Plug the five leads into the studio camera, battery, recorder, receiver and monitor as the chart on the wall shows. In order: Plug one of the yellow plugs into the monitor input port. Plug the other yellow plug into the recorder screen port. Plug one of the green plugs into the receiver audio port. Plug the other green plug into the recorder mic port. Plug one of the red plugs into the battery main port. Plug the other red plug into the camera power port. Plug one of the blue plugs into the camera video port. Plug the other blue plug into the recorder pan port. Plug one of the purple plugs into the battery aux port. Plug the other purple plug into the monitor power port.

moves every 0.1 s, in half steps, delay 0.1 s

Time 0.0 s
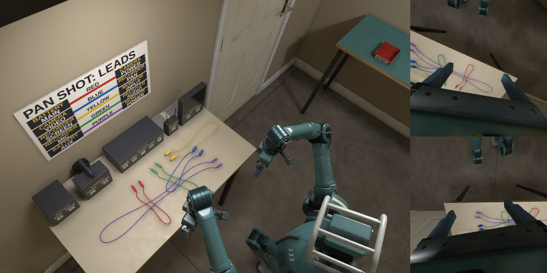C557 R587761388500600499449499414110e647741418 L517753325500600500449500414110e546733264

hold
B503498498
B510492493
B520485485
B530477478
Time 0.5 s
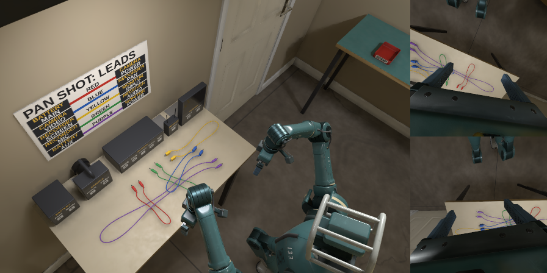C557 R587761393500600500448500415110e647741422 L516753331500600501447501415110e544733271

B538472473
B543468469
B545465467
B544465467
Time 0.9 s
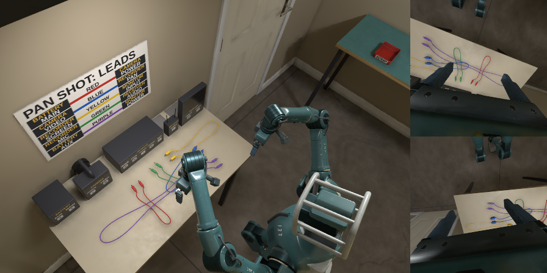C557 R587761415500600499441499419110e649741436 L511753359500600501441501419110e536733292

B542467469
B538471472
B531477478
B521484484
